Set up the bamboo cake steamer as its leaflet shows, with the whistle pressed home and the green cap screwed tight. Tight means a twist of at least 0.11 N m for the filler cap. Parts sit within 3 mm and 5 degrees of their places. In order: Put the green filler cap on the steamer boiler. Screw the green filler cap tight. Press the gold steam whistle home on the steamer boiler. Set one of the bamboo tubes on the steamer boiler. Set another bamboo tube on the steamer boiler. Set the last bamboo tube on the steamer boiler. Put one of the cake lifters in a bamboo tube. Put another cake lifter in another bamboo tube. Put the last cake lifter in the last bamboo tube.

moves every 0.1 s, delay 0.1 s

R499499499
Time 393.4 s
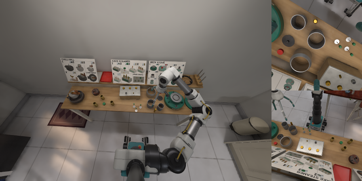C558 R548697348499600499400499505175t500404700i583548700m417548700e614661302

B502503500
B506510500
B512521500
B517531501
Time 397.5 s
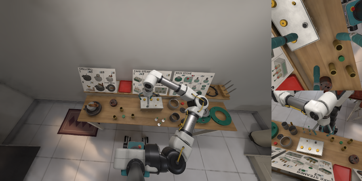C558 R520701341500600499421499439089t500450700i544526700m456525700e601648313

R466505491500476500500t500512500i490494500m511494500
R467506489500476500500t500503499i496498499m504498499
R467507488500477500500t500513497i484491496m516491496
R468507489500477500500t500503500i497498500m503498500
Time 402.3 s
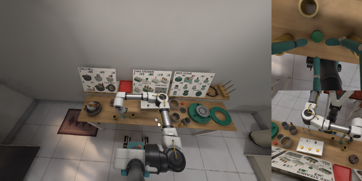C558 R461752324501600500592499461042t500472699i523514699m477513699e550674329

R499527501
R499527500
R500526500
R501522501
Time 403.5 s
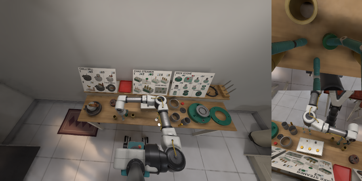C558 R462768326501600502592499460047t500470700i525515698m474515699e550682328

R500492500499494501500t500498500i505501502m498501500
R503488501499492501500
R507486503500490501500i501501500
R511486504500489500500i499500500
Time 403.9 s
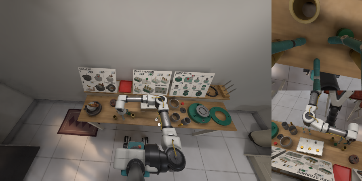C558 R463765326501600501594500467053t500467700i530516700m472516699e551680328

R514491507500488500500
R515496509500488499500
R513502508500488500500i499500499
R511507506500489500500
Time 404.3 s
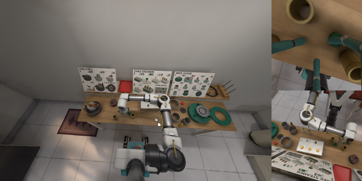C558 R467763328501600501598500480053t500467700i529516700m472516699e555678328

R506509503500491500500
R503509501500494499500
hold
R499503499500498500500
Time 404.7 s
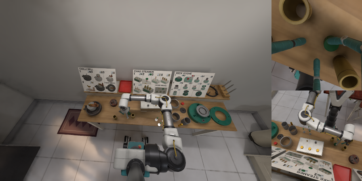C558 R469766330501600501599499489052t500467700i528516699m472516699e558679328

hold
hold
hold
R500497500500503500500
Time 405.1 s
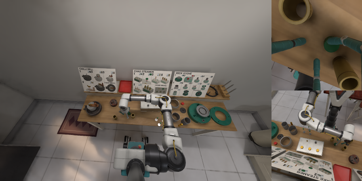C558 R469766330500600501600500491052t500467700i528516699m472516699e558679328

R501495501500506500500
R503494502500509499500
R505494503500512499500
R508495505500515500500
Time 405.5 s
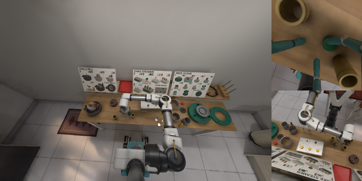C558 R470765330501600501599499484052t500467700i528516699m472516699e558679328

R510495506500518500500
R511497506500519500500
R511498505500519500500
R510501505500518500500
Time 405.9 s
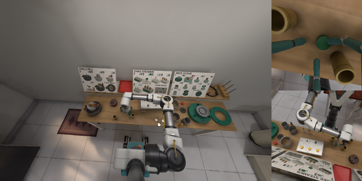C558 R474764332501600501593500464052t500467700i528516699m472516699e561678327

R508503504500516500500
R505505503500513499500
R502505502500510499500
hold
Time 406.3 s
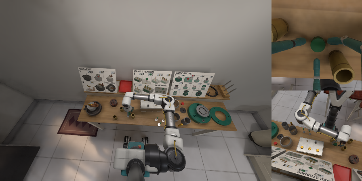C558 R476765334501600500586499448052t500467700i528516699m472516699e564679327

R500501499500503500500
hold
hold
hold
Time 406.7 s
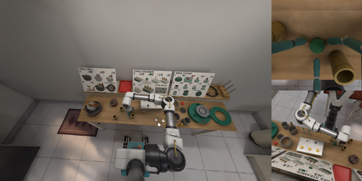C558 R477766334501600500584499445052t500467700i528516699m472516699e564680326

Rt500503500i498499500m502499500
R499501499t500503499i497498499m504498499
R499504499t500509498i489493498m512493497
R499506499t500501500i499500500m501499500
R499506499t500506499i494497499m506497499
R500506498t500496501i505503502m494503502
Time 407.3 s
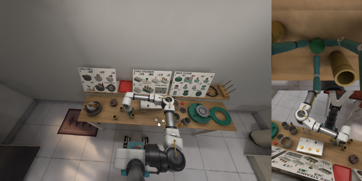C558 R477767334501600500584499445036t500474698i521512698m480511698e564681326

R500506498t500497501
R500506498
R500505499
R500504499
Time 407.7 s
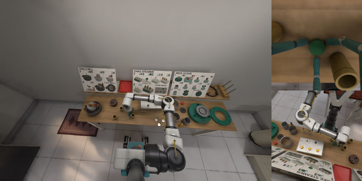C558 R477769334501600500584499445046t500471699i525515700m475514700e564682326

hold
hold
R499499499
hold
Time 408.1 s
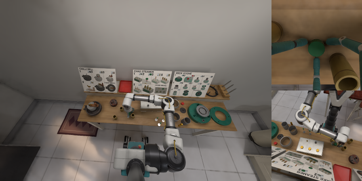C558 R477770334501600500584499445046t500471700i525515700m475514700e564682326

hold
Rt500506500i495497500m505497500
Rt500511500i490494500m510495500
Rt500504499i494496498m506497499
Rt500513496i483490494m517491494
Rt500523491i471484487m529483487
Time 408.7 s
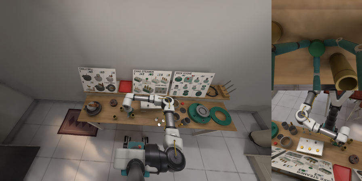C558 R477770334501600500584499445033t500477699i520511699m480511700e564682326

Rt500528489i465481484m535480484
Rt500527490i465481484
Rt500525491i465480484m535478483
hold
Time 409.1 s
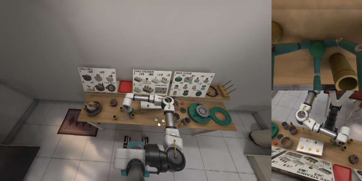C558 R477770334501600500584499445029t500481697i518511699m482512699e564682326

hold
R499496499
R499492500
R499486500
R499481500
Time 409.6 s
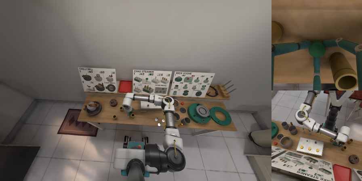C558 R477769334501600500584499445029t500481697i518510699m481511699e564682326

R499477499
R499475499t500524492i465481484
R499475499
R500475498
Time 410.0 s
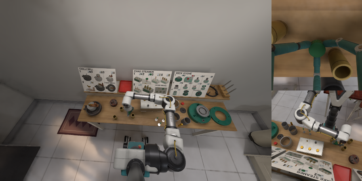C558 R477762334501600500584499445029t500480697i518511699m481511699e565679327

R500475499500497500500
R501475499500493500500
R501475499500487500500
R501475499500482499500
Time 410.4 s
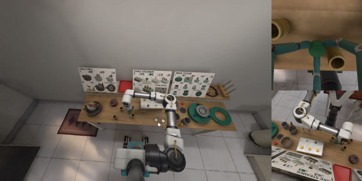C558 R477754334501600500586499449029t500480697i518511699m481511699e566674327

R502475499500479499500
R504475499500477499500i464482484m535478483
R506475501500477499500
R508476501500477499500
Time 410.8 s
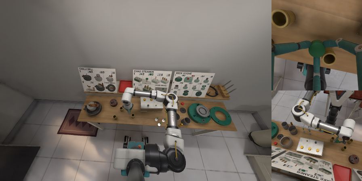C558 R479746334501600501596499471029t500480697i518511699m481511699e567669328

R509477502500477500500
R510478501500476499500
R511479502499476499500
R513479503499476499500
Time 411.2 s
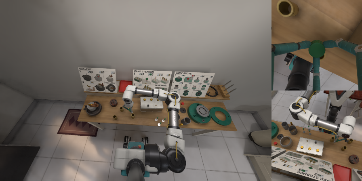C558 R482739334502600501600498498029t500480698i517511699m480510699e569665327

R515480504500477499500
R517482504500477499500i466481484m536480483
R518484504500477499500
R519486504500476499500
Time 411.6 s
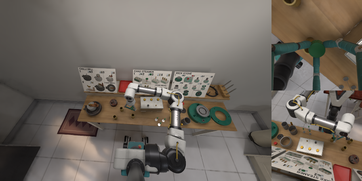C558 R487732336502600501597498524029t500480697i517511699m481511699e574661326

R520487504500476499500
R521487505500477499500
R522488505500477499500
R522489505500477500500
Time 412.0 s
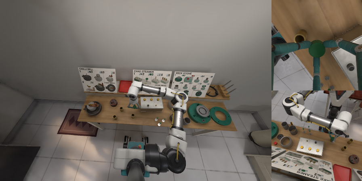C558 R495728338502600502587497550029t500480697i517511699m481511699e580659324

R522491505500476500500
R522492505500476499500
R523493506500476499500
R523494506500477499500
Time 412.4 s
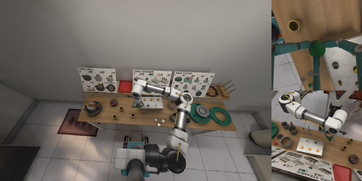C558 R502725340502600503570497571029t500480697i517511699m481511699e587658322

R523496506500477499500
R523497506500477499500t500523492i466481484m537480482
R522498507501476499500
R522499507501477499500
